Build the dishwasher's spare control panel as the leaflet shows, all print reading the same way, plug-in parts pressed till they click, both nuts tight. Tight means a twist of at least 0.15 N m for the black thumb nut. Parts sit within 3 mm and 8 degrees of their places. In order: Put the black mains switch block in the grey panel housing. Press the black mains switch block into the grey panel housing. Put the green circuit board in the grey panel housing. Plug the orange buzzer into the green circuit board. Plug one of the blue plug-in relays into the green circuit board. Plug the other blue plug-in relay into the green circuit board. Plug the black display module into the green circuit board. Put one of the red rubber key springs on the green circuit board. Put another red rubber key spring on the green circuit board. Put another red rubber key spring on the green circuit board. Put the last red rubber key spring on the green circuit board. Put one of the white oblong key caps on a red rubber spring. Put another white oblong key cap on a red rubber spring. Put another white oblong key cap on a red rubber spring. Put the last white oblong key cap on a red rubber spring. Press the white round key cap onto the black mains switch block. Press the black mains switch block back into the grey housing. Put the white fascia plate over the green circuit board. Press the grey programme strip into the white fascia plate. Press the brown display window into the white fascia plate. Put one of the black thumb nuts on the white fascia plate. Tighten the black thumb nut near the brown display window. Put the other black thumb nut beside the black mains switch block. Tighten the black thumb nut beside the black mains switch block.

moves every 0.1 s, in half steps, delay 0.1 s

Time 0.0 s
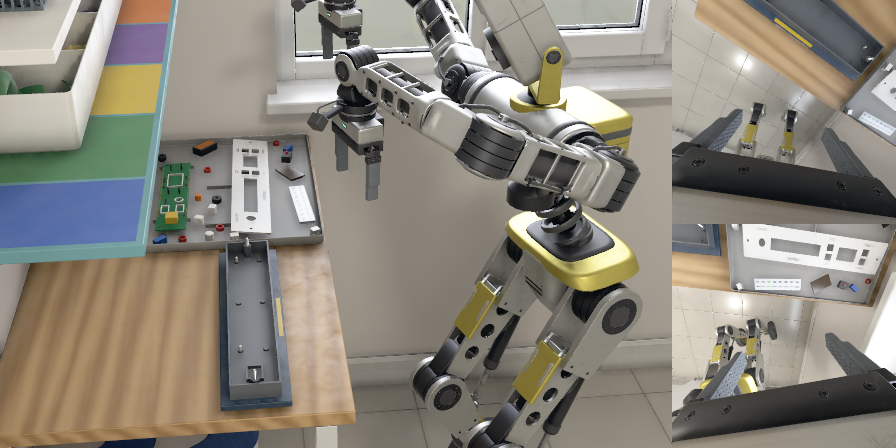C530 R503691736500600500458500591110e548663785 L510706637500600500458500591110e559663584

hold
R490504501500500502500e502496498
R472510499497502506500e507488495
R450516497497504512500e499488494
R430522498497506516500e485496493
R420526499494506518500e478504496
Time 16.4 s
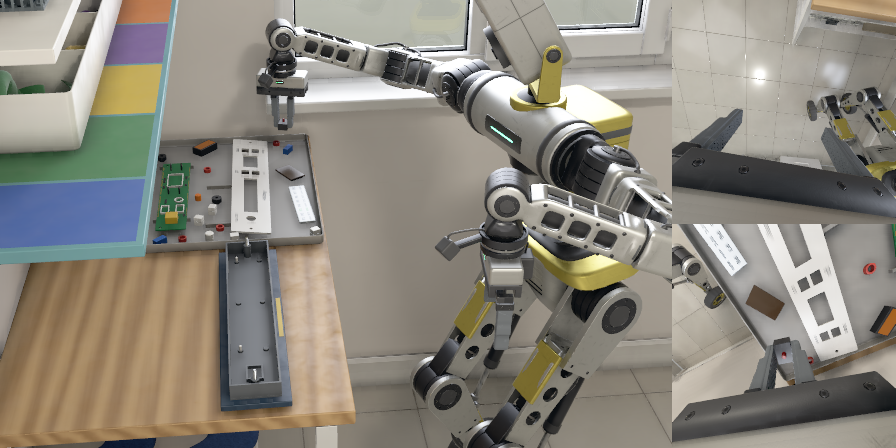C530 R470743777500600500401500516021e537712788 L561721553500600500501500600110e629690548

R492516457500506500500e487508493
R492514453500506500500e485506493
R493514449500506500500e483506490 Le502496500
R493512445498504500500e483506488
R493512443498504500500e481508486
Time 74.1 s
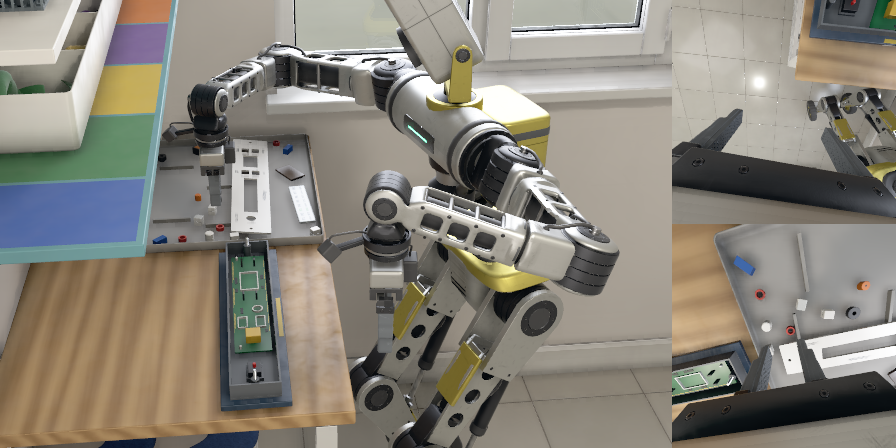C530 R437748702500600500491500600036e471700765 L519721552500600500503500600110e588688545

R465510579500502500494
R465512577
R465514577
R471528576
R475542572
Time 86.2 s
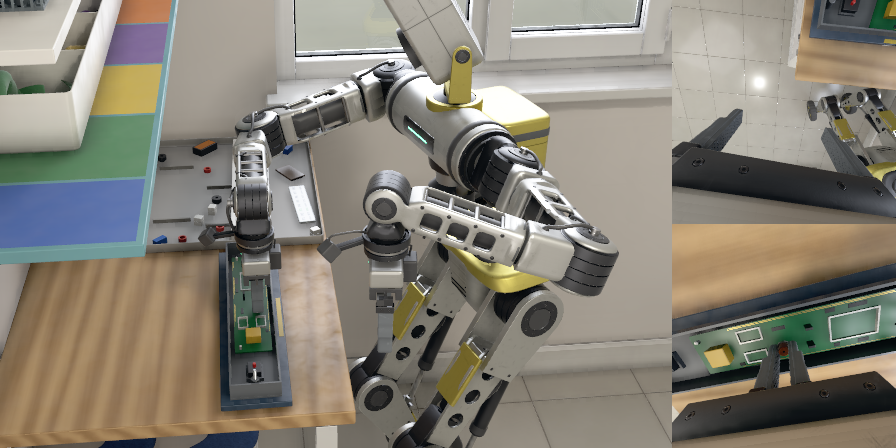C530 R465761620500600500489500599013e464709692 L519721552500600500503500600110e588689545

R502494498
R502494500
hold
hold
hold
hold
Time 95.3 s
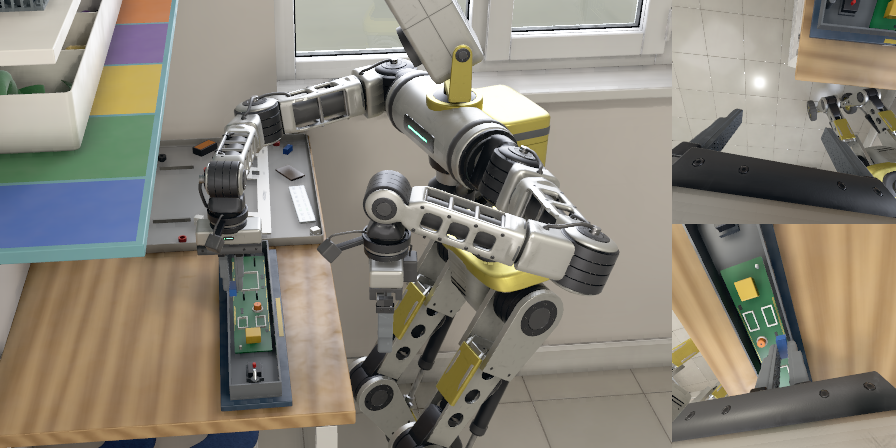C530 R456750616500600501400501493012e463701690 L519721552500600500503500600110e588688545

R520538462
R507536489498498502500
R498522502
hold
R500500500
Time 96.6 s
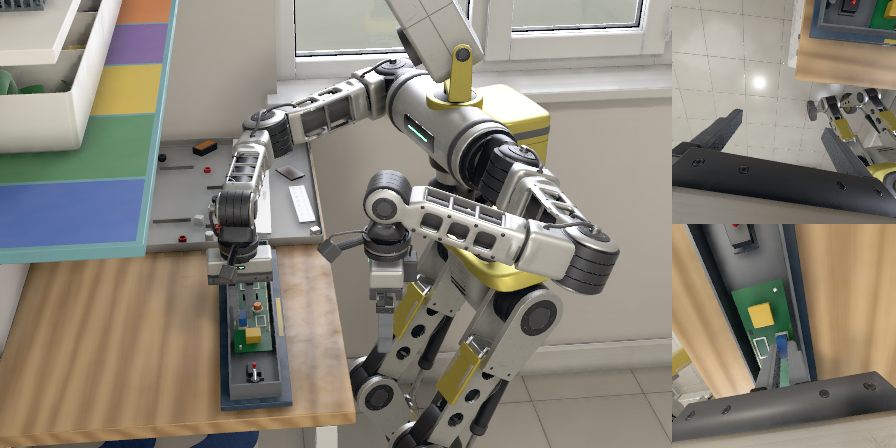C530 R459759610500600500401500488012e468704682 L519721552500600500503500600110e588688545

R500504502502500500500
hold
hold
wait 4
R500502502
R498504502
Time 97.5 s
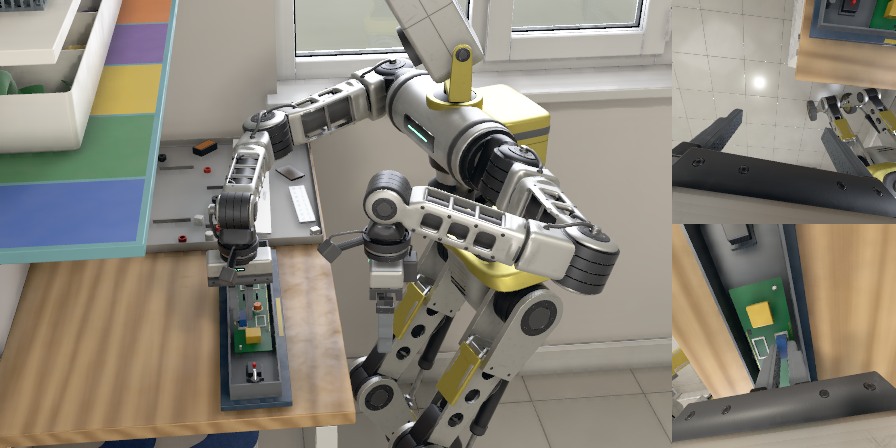C530 R459760610500600501401500488012e468704682 L519721552500600500503500600110e588688545

hold
R500504500
R500506498
R500506498
R500506500
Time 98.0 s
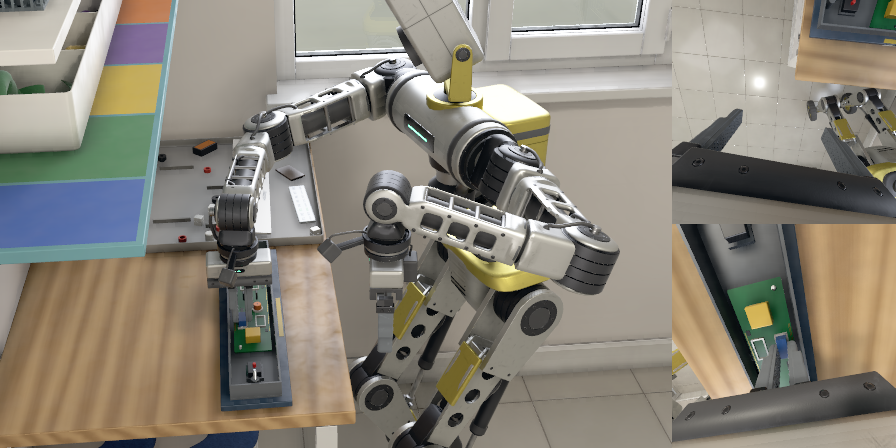C530 R459761610500600501401500488012e468705682 L520721552500600500503500600110e588688545

R500506502
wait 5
R500510502
R500512502
R500516502
R500518500
hold
hold
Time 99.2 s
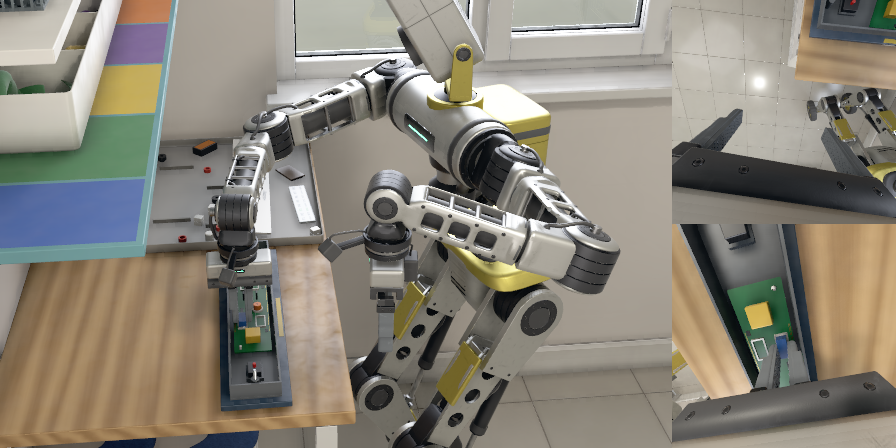C530 R459761610500600500401500488012e468705682 L520721552500600500503500600110e588688545

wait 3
R500514502
R500508502
R500504502
R500498502
hold
hold
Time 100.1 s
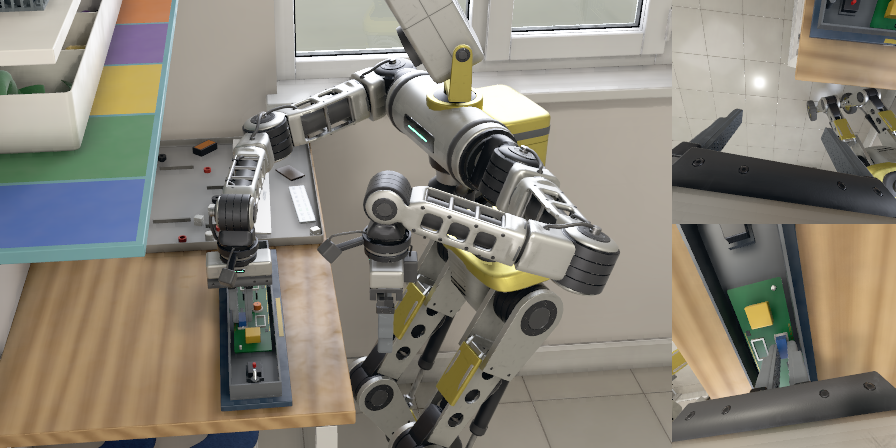C530 R459760611500600500401500488012e468705682 L519721552500600500503500600110e588688545

hold
R500498502500500500509
hold
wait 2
R500498502502500500509
hold
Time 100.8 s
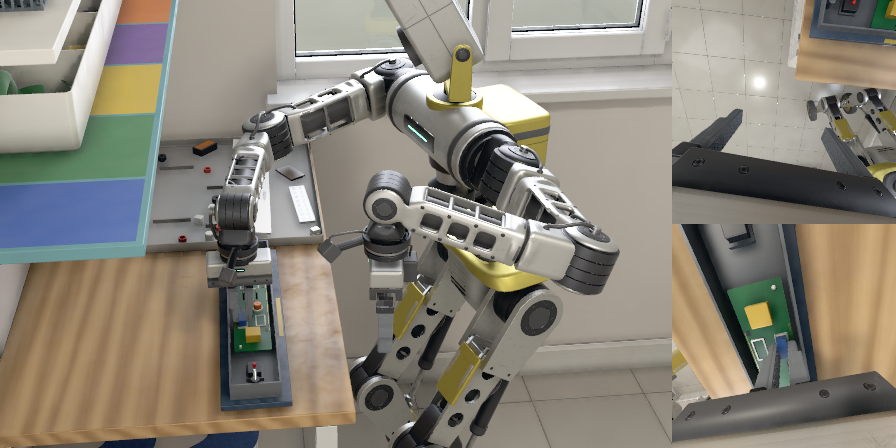C530 R459760611500600500401500488013e468705682 L519721552500600500503500600110e588688545

R498496502
hold
R500496502
R500498502500500500500
hold
hold
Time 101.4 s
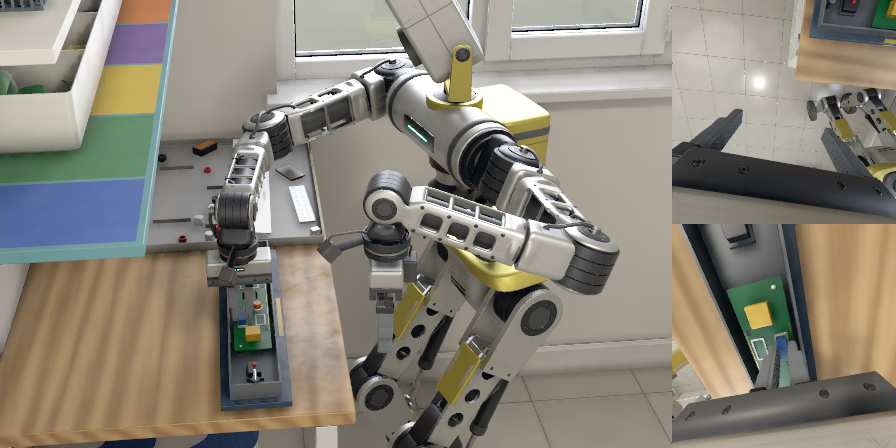C530 R459760611500600500401500488013e468705682 L519721552500600500503500600110e588688545

hold
R500502500
R500506500
R500506500
R500504500
R500504500
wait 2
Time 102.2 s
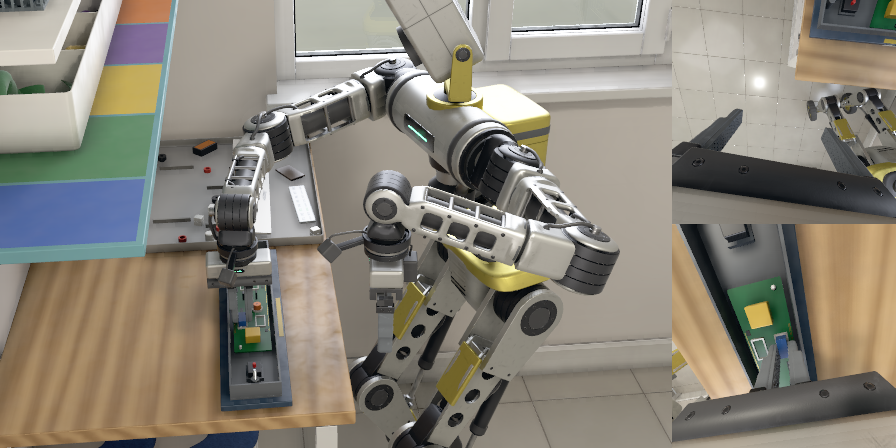C530 R459761611500600501401500488013e468705682 L520721552500600500503500600110e588688545

R500504500500500500514
R500502500500500500506
hold
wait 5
R500482502
R499462506
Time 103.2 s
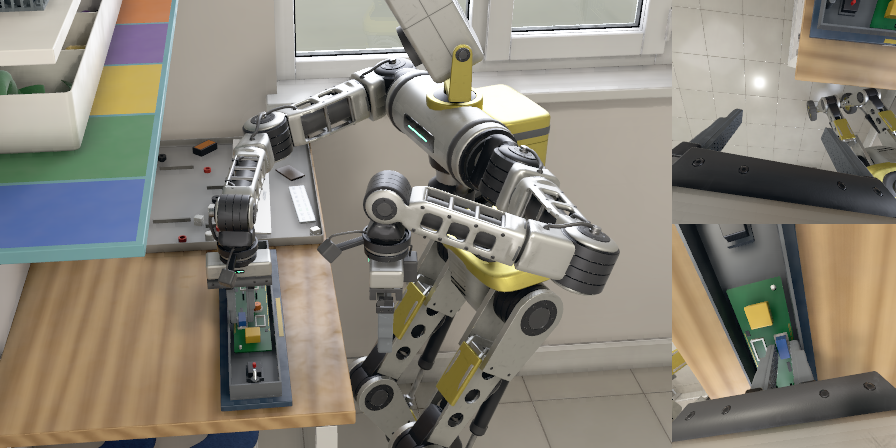C530 R459761611500600501401500488019e468705682 L519721552500600500503500600110e588688545

R498444522500502500500
R496440542500504500500
R492450564500506500500e466476563
R489464579500508498500
R488482589502508498500
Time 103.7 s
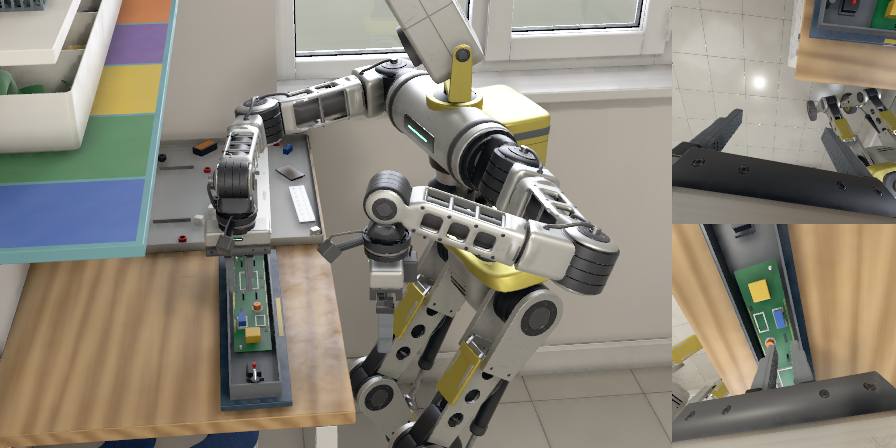C530 R458748619500600500400500491019e463700691 L520721552500600500503500600110e588688545

R489496593504508498500
R494506592504506498500
R496506590504506500500
R494504590504508500500
R490502589504508498500
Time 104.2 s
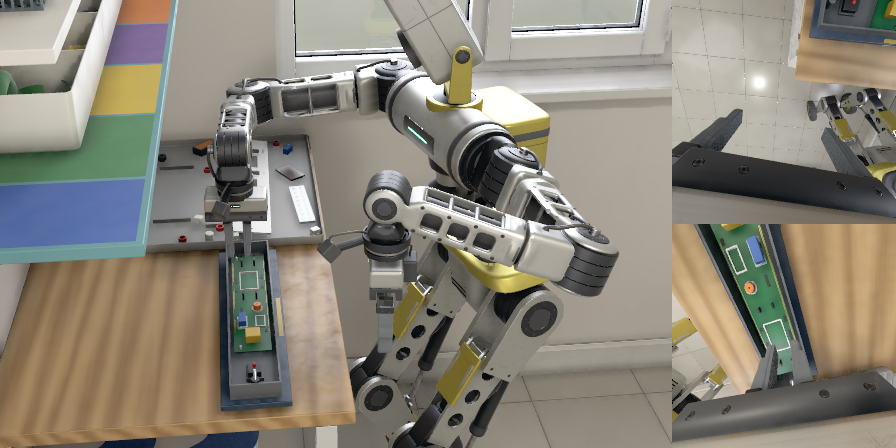C530 R456746646500600502400500498019e457701719 L519721552500600500503500600110e588689545

R490500589504508498500e503494581
R492498592504508498500
R491496594504506498500
R491494594504506498500
R492494592504508500500
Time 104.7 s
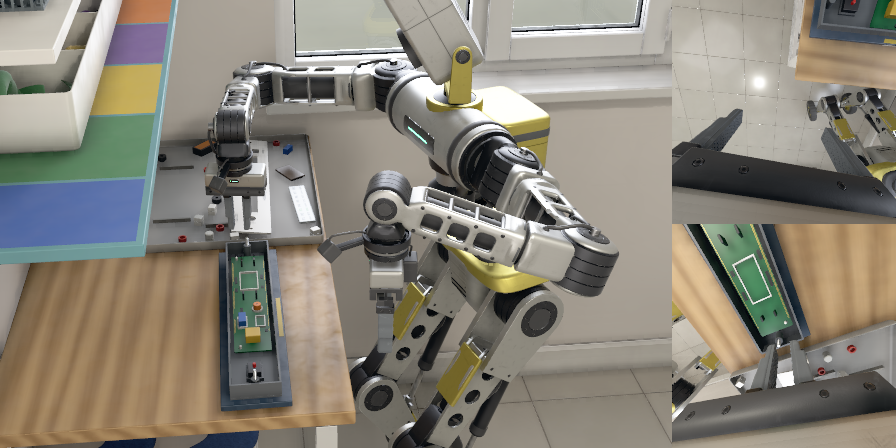C530 R453746669501600505400500505019e459700737 L519721552500600500503500600110e588689545

R490496589504508500500
R488498589504508498500
R490498591504506498500
R490498591504506500500
R490500591504508500500e548486571
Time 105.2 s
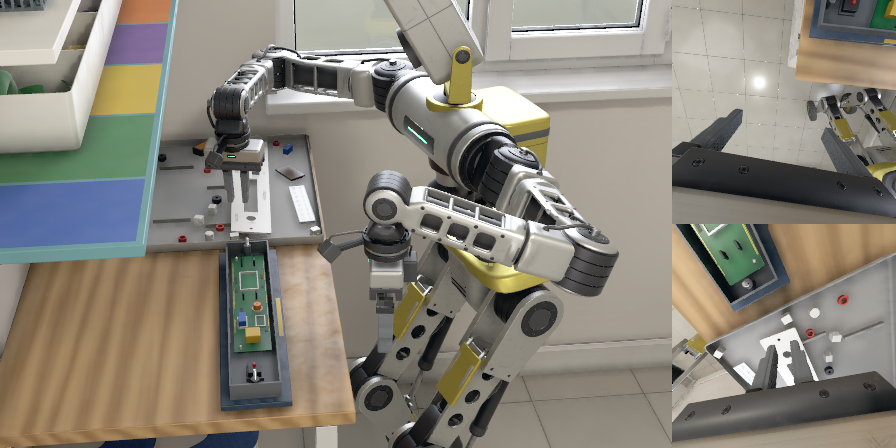C530 R451744696501600508401500512019e470699763 L519721552500600500503500600110e588689545

R488502589504508500500
R490502587504508500500
R502500591504508498500
R516500592506508499500
R524502591506508499500
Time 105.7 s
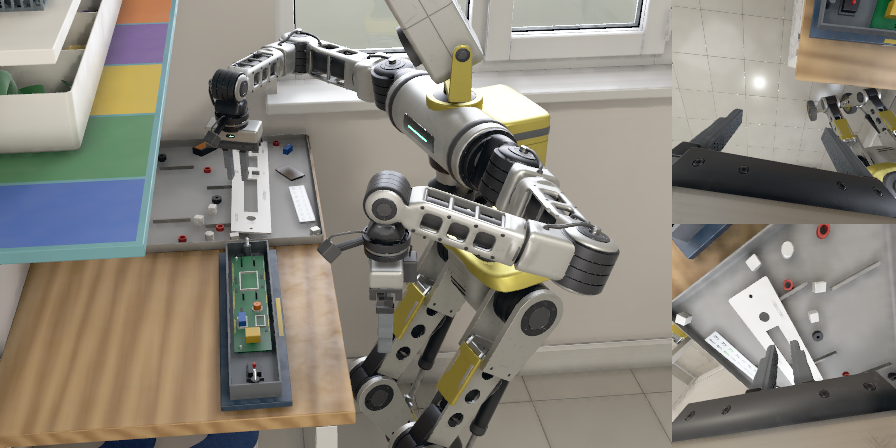C530 R450745721503599511402500520019e485696779 L519721552500600500503500600110e588688545

R526502589506510499500
R528502589506510499500
R530504589506510497500
R530506589506508497500
R526506587506508499500
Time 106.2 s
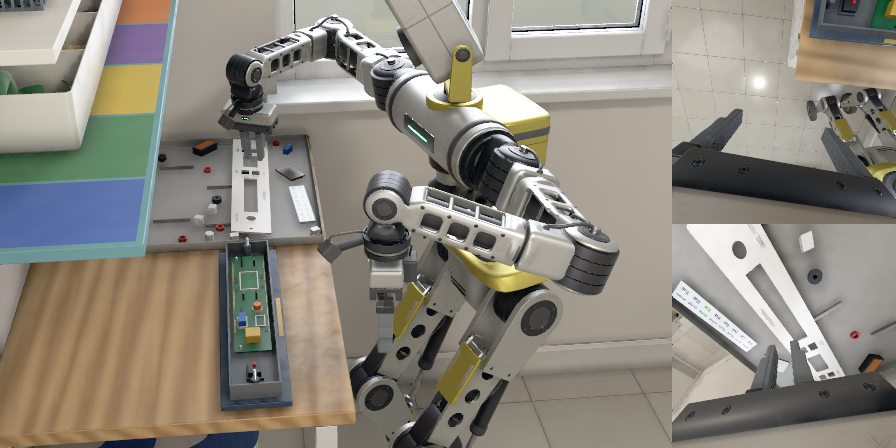C530 R457745743505599516404500528019e501693789 L519721552500600500503500600110e588688545

R524504587506510499500e568492520
R522502586506510499500e565494516
R522504588506510499500e561492512
R522506588506508499500
R522512588504508498500
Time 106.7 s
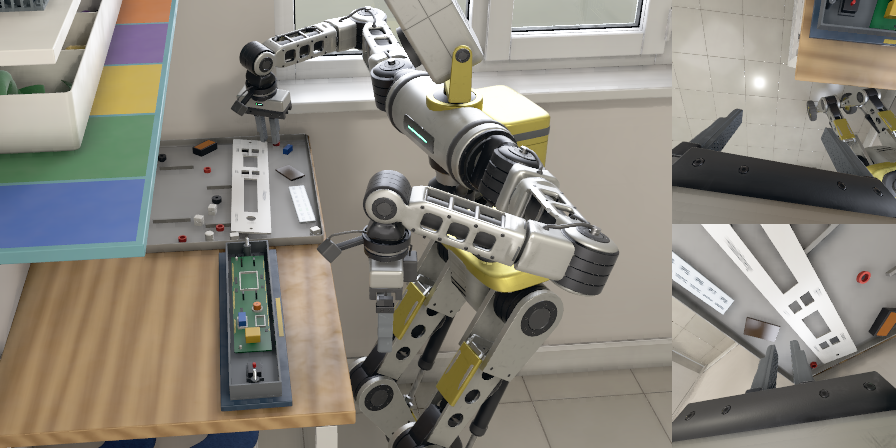C530 R463747767508598520407500536019e520690794 L519721552500600500503500600110e588688545

R522518584504508498500
R523528582504506498500
R521538576504504498500
R516544548
R508542519
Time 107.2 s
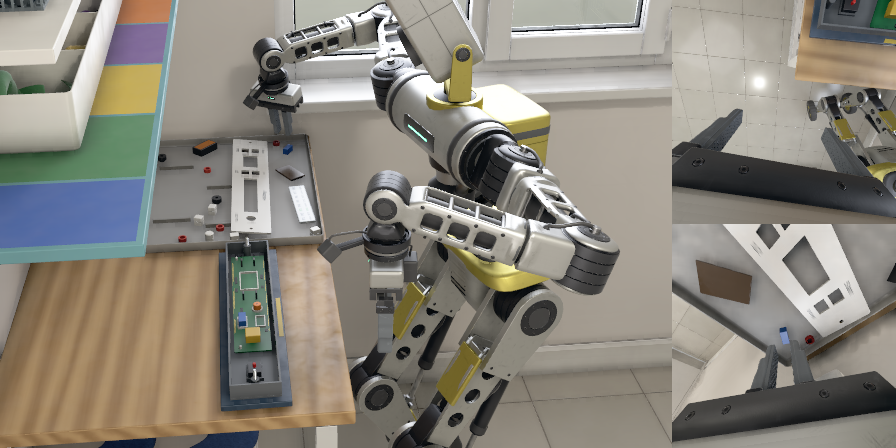C530 R470753790511597523409501541019e532687795 L519721552500600500503500600110e588688545

R504526502
Re502508500
hold
hold
hold
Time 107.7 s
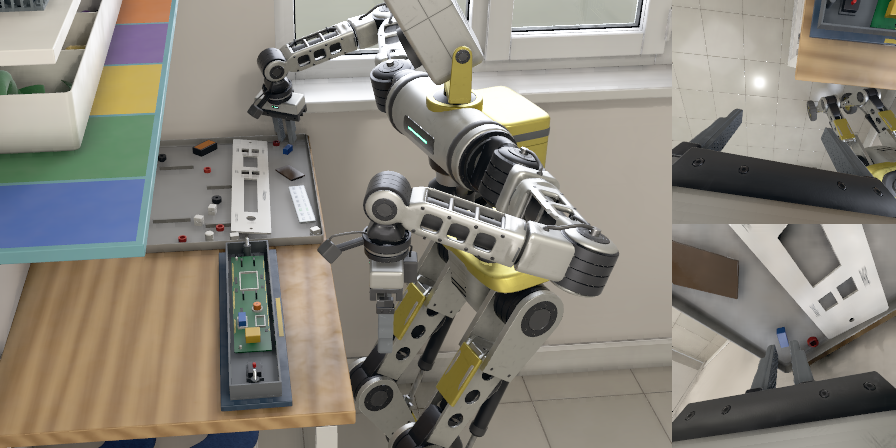C530 R471759792511597524409500542019e533687795 L520722552500600500503500600110e588689545

hold
hold
R498512500
R498526500
R498530500
R500526500
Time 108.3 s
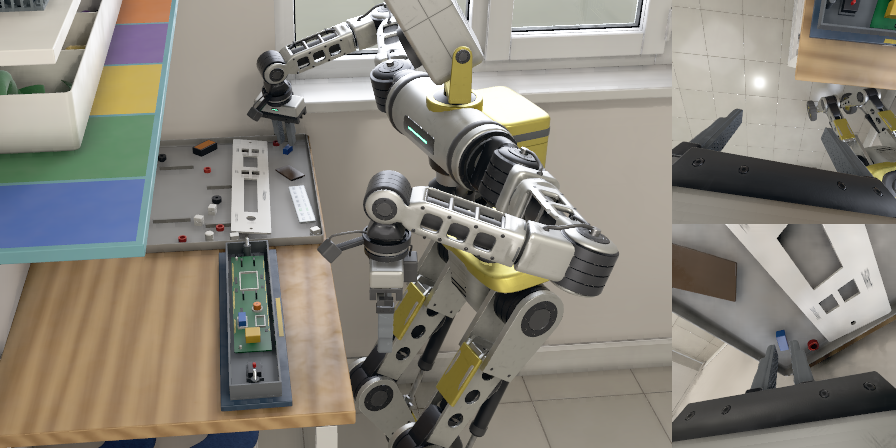C530 R471762792511597524409500542019e532687795 L519721552500600500503500600110e588689545

R500514500
hold
hold
R500500500500500500481
hold
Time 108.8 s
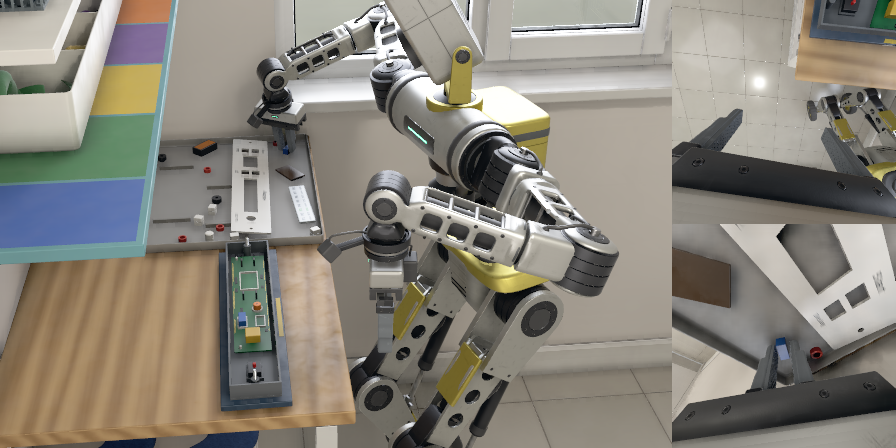C530 R471765792511597524409500542019e531688795 L519721552500600500503500600110e588689545

hold
hold
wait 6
R498480498
R498460496
R495444484
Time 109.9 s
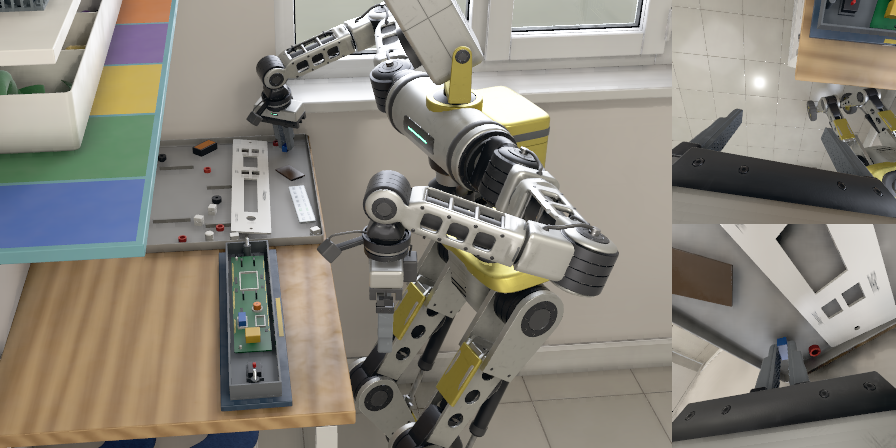C530 R470761792511597524409500542012e532687795 L519721552500600500503500600110e588689545

R491436469500498500500
R486440451
R482450436500496500500e470512501
R477466424500494500500e454516500
R475482417500492500500e442514497
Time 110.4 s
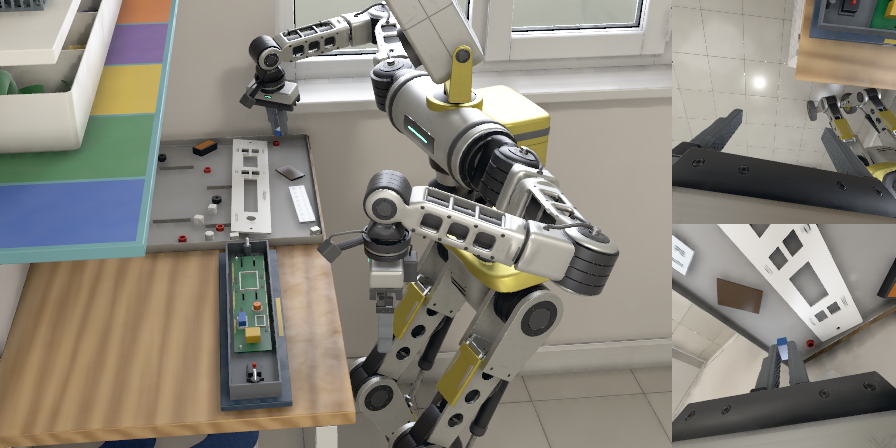C530 R466746777510597524408500539012e526689795 L519721552500600500503500600110e588688545

R478494414500492498500
R478500416500492500500
R476500415500492500500
R476498415498492500500
R478498414498490500500
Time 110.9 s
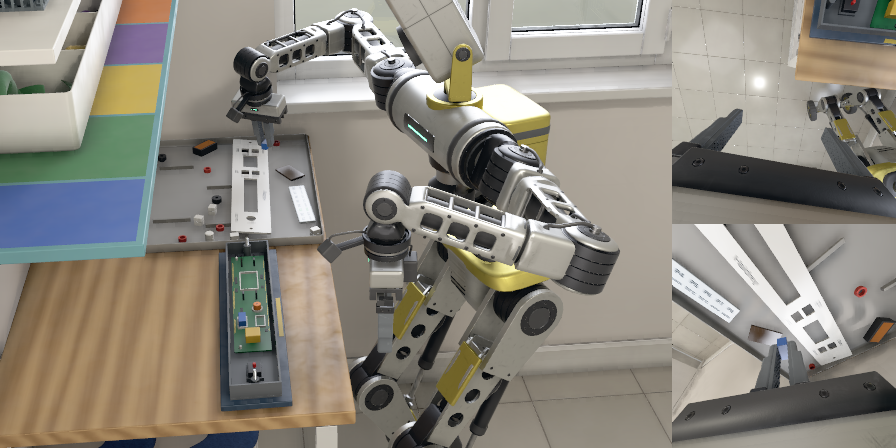C530 R459745754508596525405500531012e506692791 L519721552500600500503500600110e588688545

R478500414500490500500
R480500414500492500500
R480498414500492500500
R480496414498492500500
R478496414498490500500
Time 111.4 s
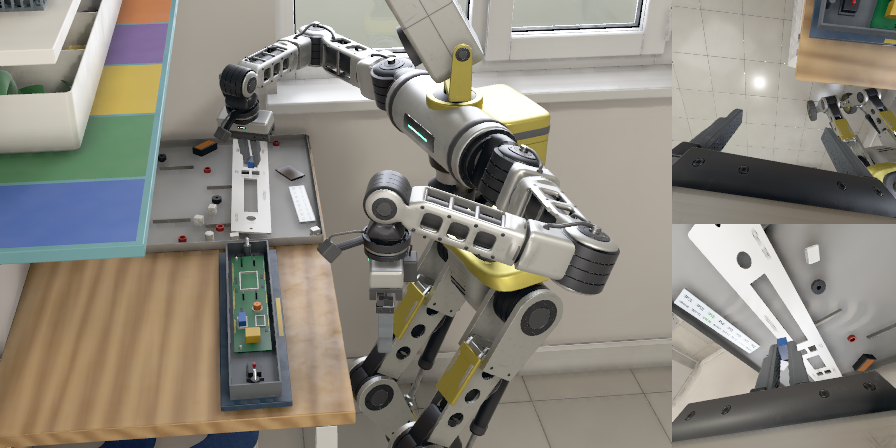C530 R454745733506596526403500524012e489696782 L519721552500600500503500600110e588688545

R476496413500490500500
R480498414500492500500
R492502411500492500500e444494435
R506504408500492500500e448472431
R514502411500492502500e456466432 Le502500500
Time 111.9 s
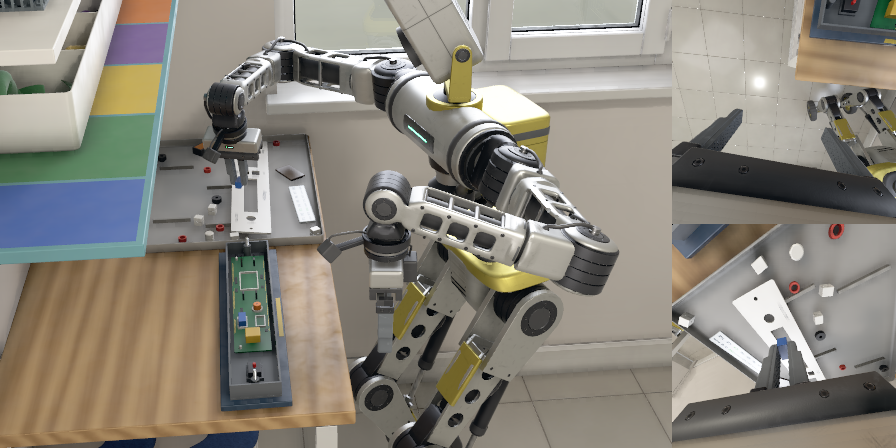C530 R450745706505596526401501515012e468696761 L519721552501600500503500600110e588688545

R516502413498494500500e462468428
R518504415498494500500e467474425
R516504413498492500500e471484423
R516504413500492500500
R516502413500494500500
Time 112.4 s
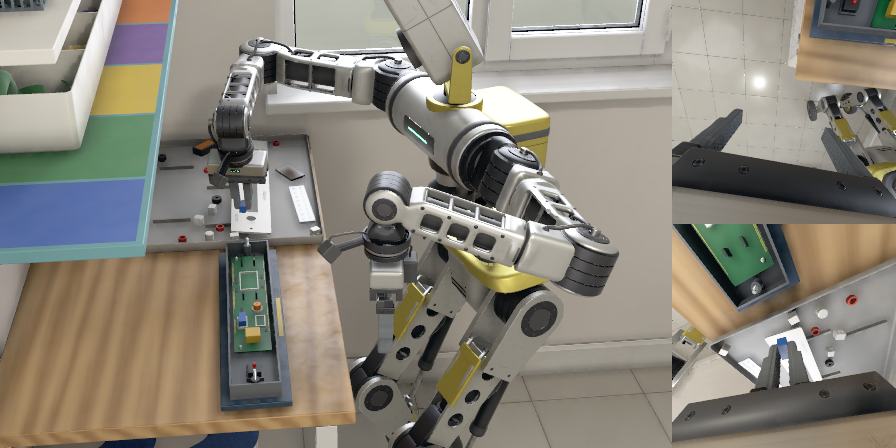C530 R454746685503596526400500509012e460691744 L519722552500600500503500600110e588689545

R516502413498494500500e486480416
R516500413498492500500e492476415
R516500413500492500500e496490415
R516502415500492500500e502498416
R514502413498492502500
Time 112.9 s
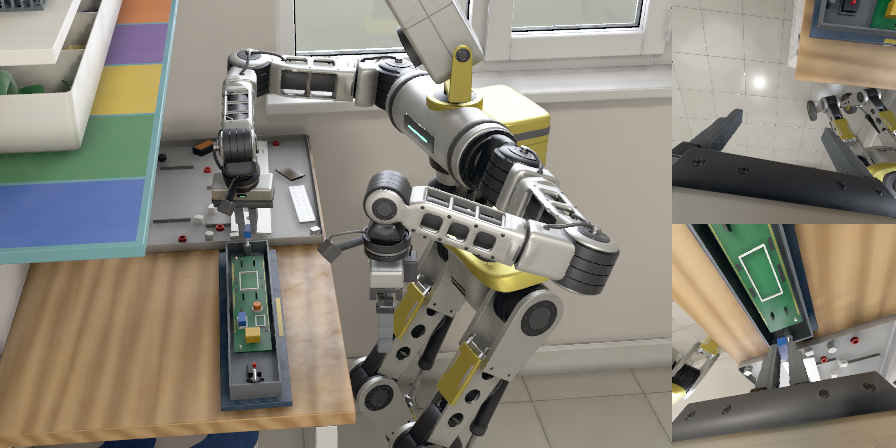C530 R459746661501596527400501503012e457688721 L519721552500600500503500600110e588688545

R514502413498494502500
R514504411498494500500
R516508411500492500500
R518504411500492500500
R518500411498492500500
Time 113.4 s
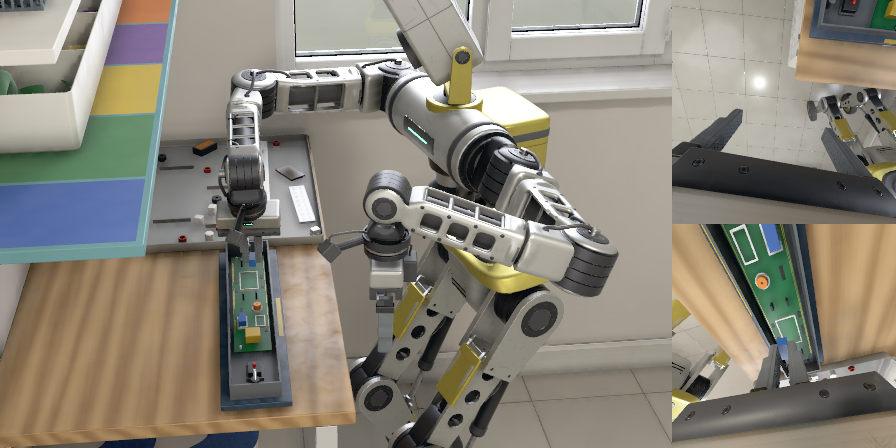C530 R463747637499596527400501496012e461689697 L519721552500600500503500600110e588689545

R512504413498492502500
R508512414500492502500e554504415
R509524421500494500500
R508532430498494500500
R506540458
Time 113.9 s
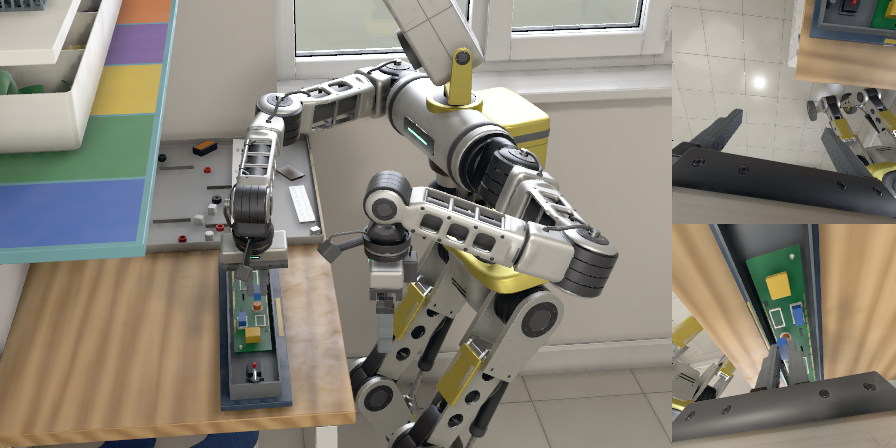C530 R466750614498596527401501490012e474692673 L520721552500600500503500600110e588689545

R501542486
R498528500
hold
hold
hold
hold
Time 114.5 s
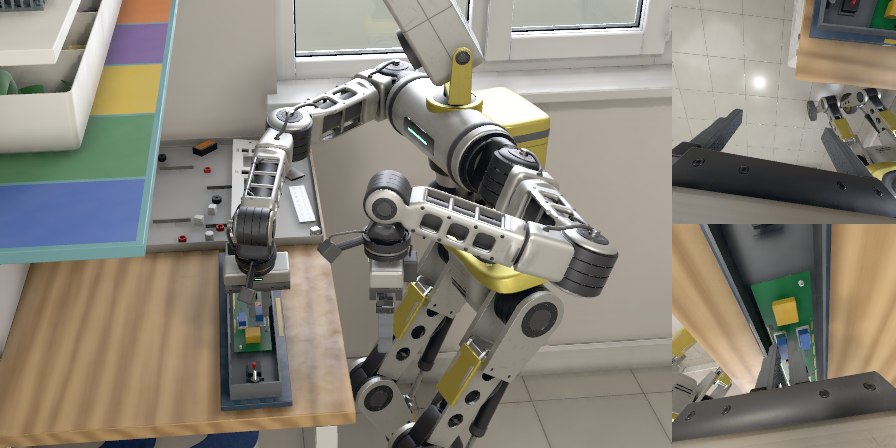C530 R467757610498597526401501488012e479697667 L519721552500600500503500600110e588689545

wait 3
R500504500
R502508502
R504510500500500502500
R502508500
R502506500
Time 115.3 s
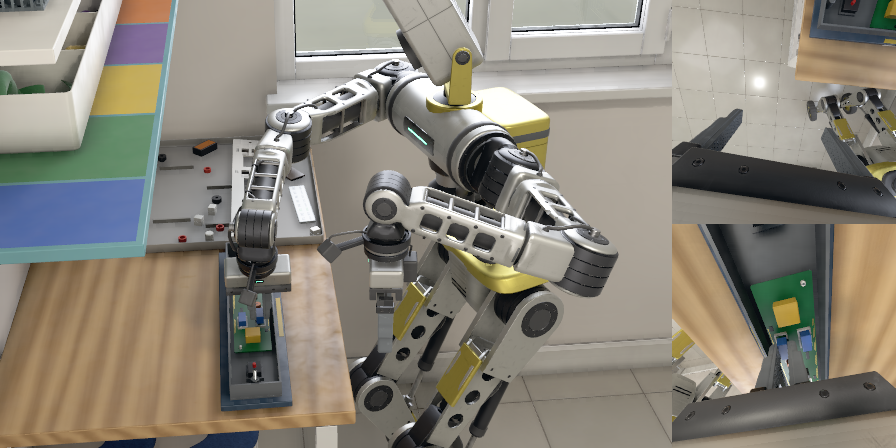C530 R467759610497597526401500488012e479697668 L519721552500600500503500600110e588689545

hold
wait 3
R500502498
hold
hold
R500500500
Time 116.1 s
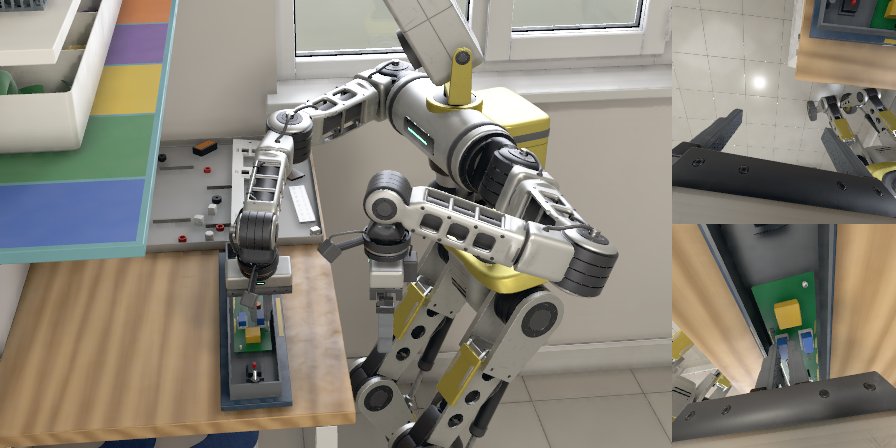C530 R467759610497597526401500488012e479698667 L519721552500600500503500600110e588689545

R502500500
R502502500
R500504500
R500506502
R500504500
R500506500
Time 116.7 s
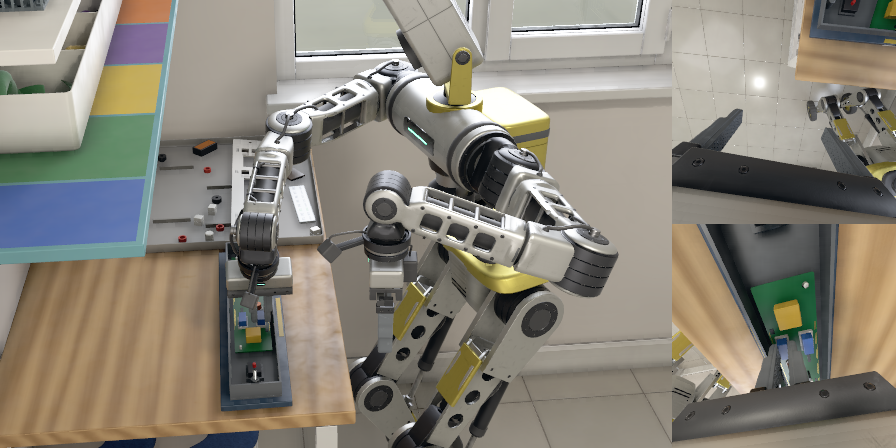C530 R467760610497597526401500488012e479698667 L519721552500600500503500600110e588689545

R500506498
R500508498
hold
hold
hold
hold
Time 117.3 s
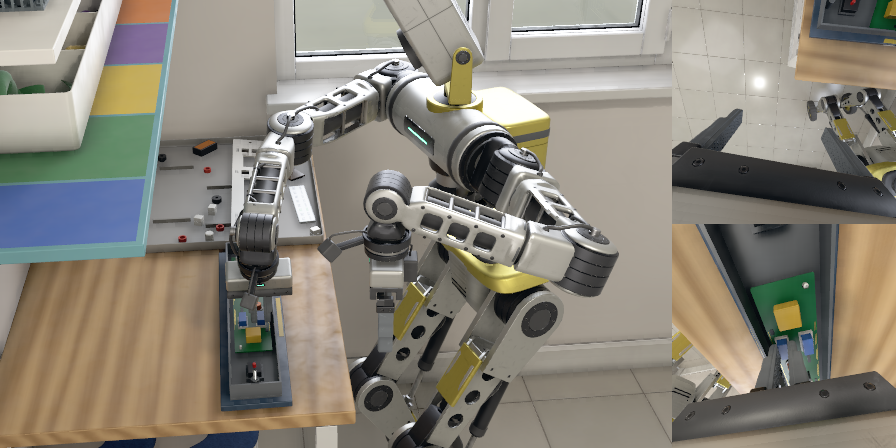C530 R467760610497597526401500488012e479698667 L520721552500600500503500600110e588689545

hold
R500510500
R500514500
R502516500
R502518500
R502520500
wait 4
R502516500
R502512500
R502506500
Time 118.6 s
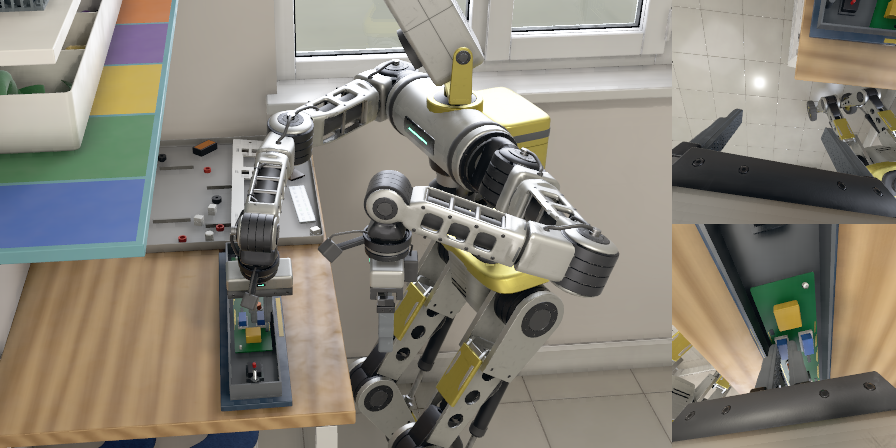C530 R467760610496597526401499488012e479699667 L520721552500600500503500600110e588689545

R502502500
hold
hold
hold
R502502500500500498509
hold
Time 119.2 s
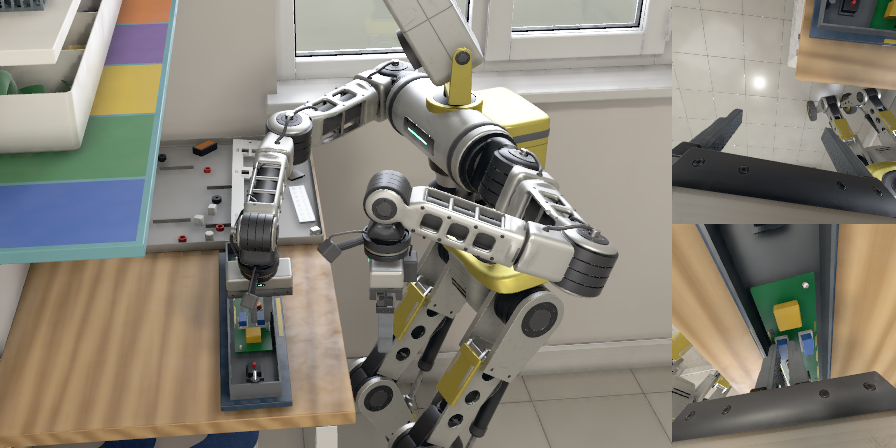C530 R467760610497597526401500488012e479699667 L519721552500600500503500600110e588689545

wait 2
R502500500500500500509
R502498500
R502496502
hold
R502494502
hold
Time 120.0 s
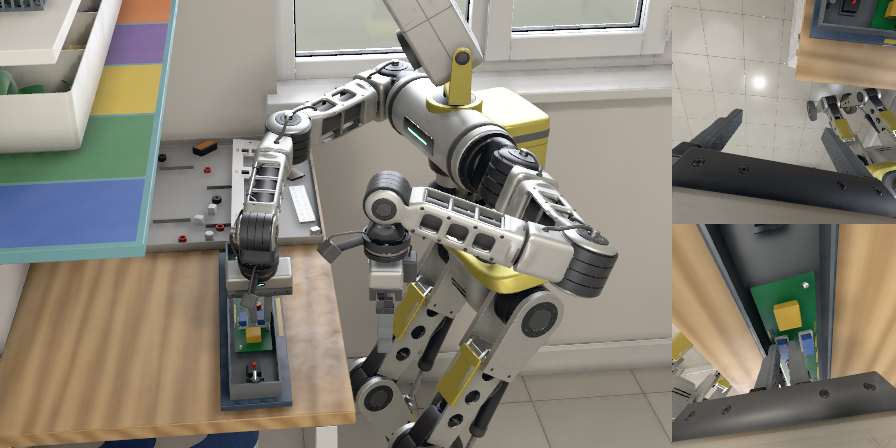C530 R467760610497597526401500488013e479698668 L519721552501600500503500600110e588689545

hold
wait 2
R502500500
R502502500
R502504500
R502504500
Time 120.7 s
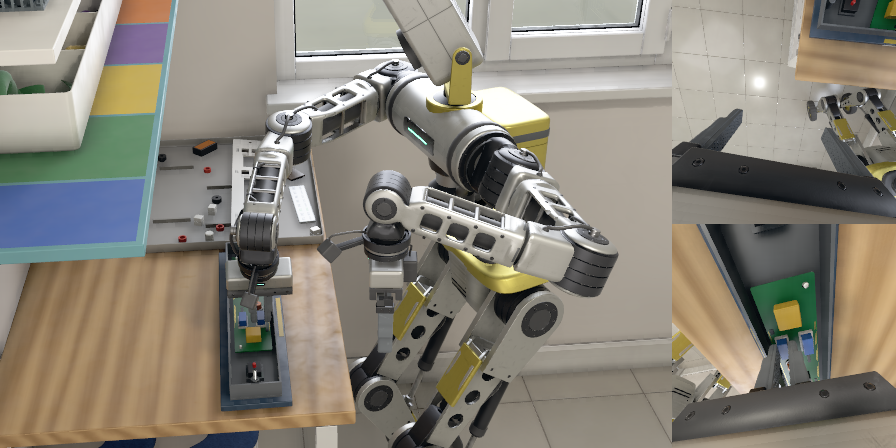C530 R467760610497597526401500488013e479698667 L519721552500600500503500600110e588689545

R502504500
hold
hold
R500502500500500500514
R500500500500500500505
R500500500
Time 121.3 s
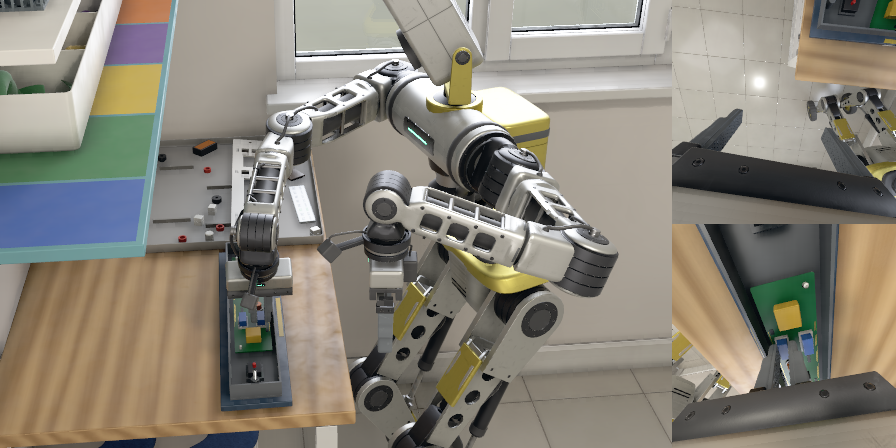C530 R467760610497597526401500488021e479699667 L519721552500600500503500600110e588689545

hold
hold
hold
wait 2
R500480498
R498460500500500498504
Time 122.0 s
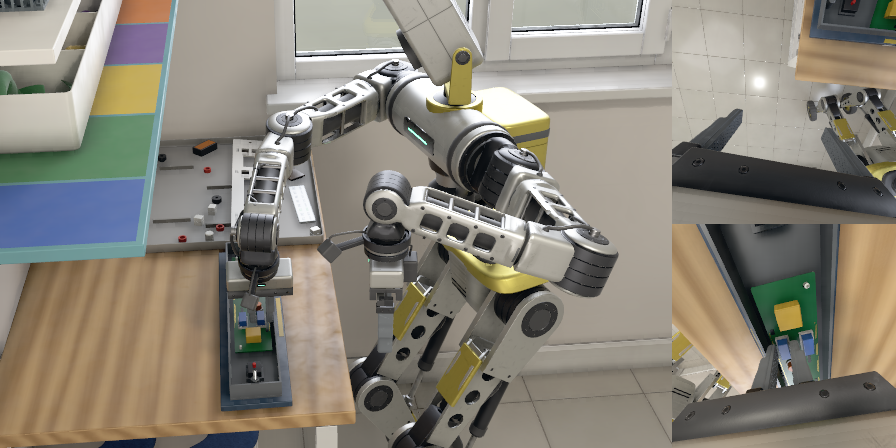C530 R467760610497597526401500488018e479699667 L519721552500600500503500600110e588689545

R494448520500502498500
R486448543498504500508e455460550
R480456562496506500500e443462571
R477466574496508500500e442476581
R474480584498508500500
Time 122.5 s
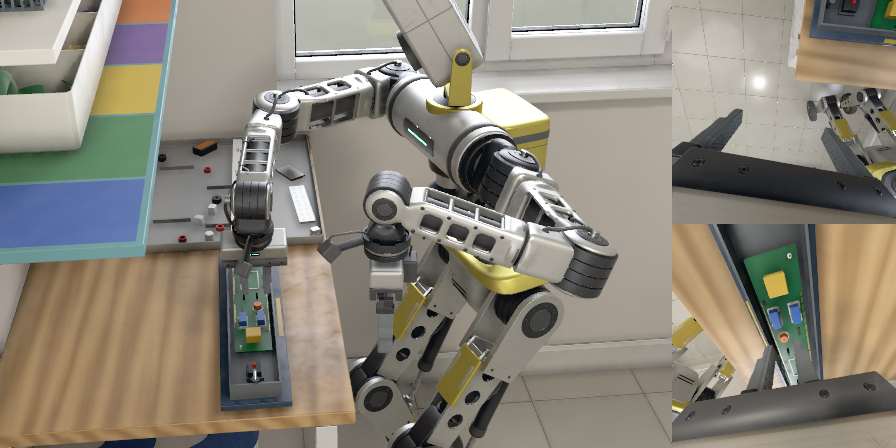C530 R465748618498597524400500491026e471691677 L519721552500600500503500600110e587690545

R474492590498510500500
R476498590498510500500
R474500588496510500504
R472500586496512500500e478496592
R470500586498512498500e484494587
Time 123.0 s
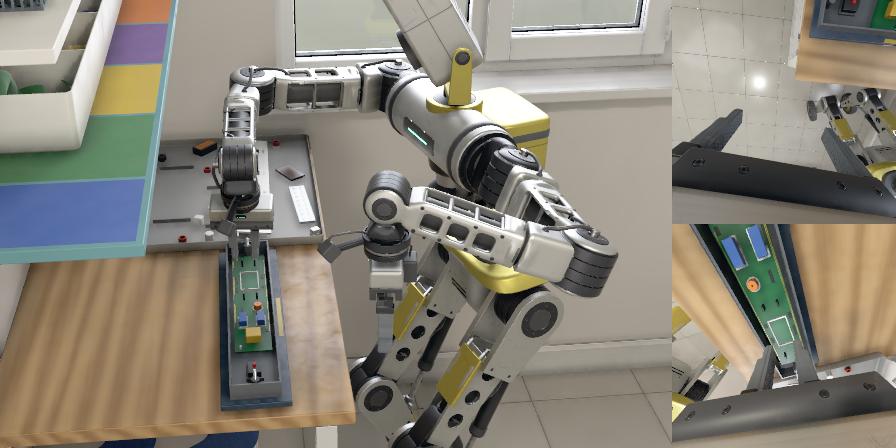C530 R457745644499598520400499501030e458689708 L519721552500600500503500600110e588689545

R472500584498510500500
R474502584498510500500
R474500586498510500500
R472494586496510500504
R472496584496510500500
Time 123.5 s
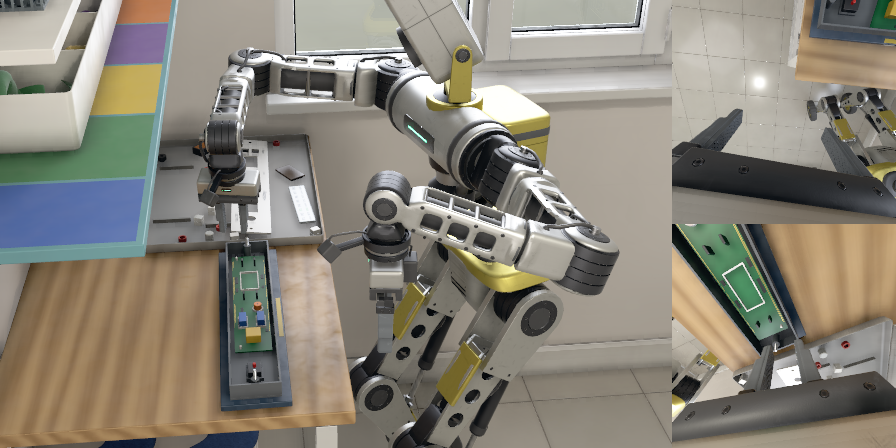C530 R451745665501598518400499510030e457689727 L519722552501600500503500600110e588688545

R472498584498510500500
R474500584498510500500e523498576
R476500584498510500500
R476500586498510500500
R476500586496510502503
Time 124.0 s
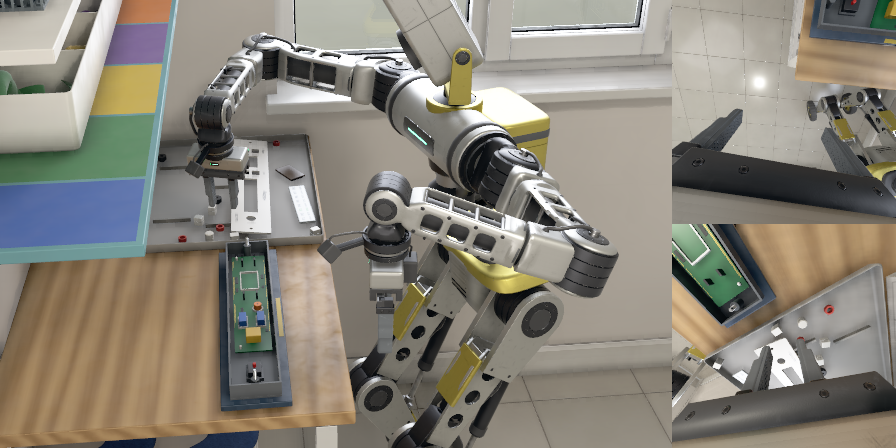C530 R443744690503599514402500520034e464690754 L519721552500600500503500600110e588689545

R476502586496510502500
R474502586498510500503
R476500586498512500500
R478500588496512502500
R480502589496510502500
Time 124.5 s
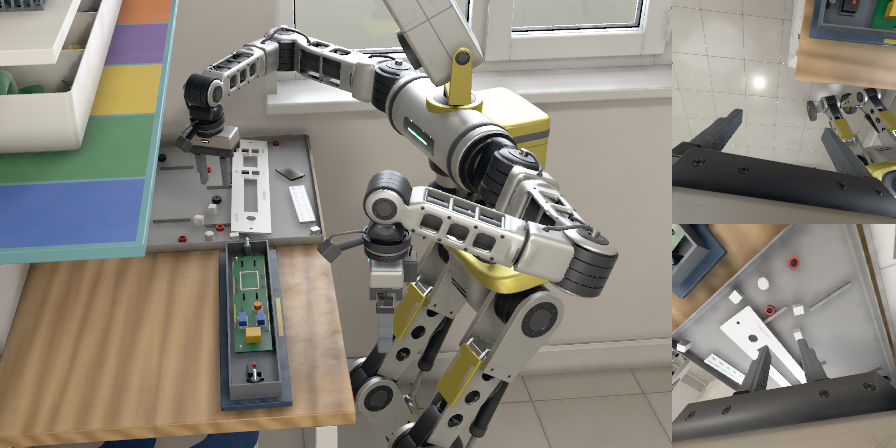C530 R437744712503599510404500529038e473692768 L519721552500600500503500600110e588689545

R480504587498510502500
R478504586498512502500
R478504586498512502500
R480506587498510502500
R480506585498510502500
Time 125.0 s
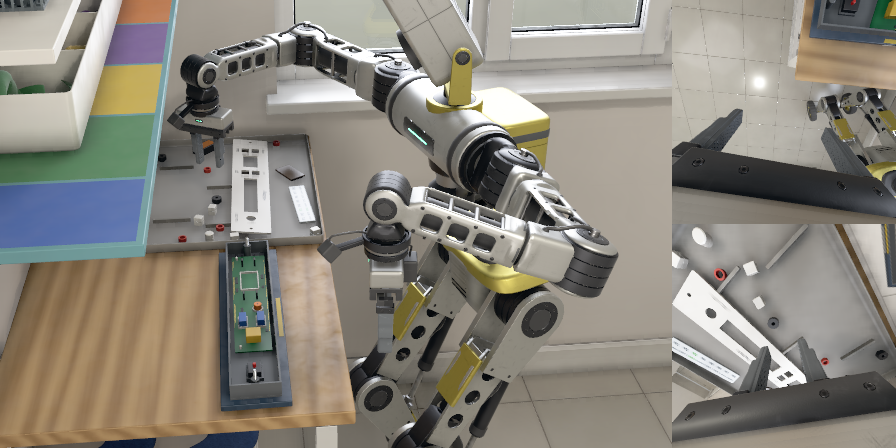C530 R431745736503600507408500539038e485694779 L519721552500600500503500600110e588689545

R482502585498512502500
R484502585498512502500
R482504587498512502500
R478504588498510502500
R480504589498510502500
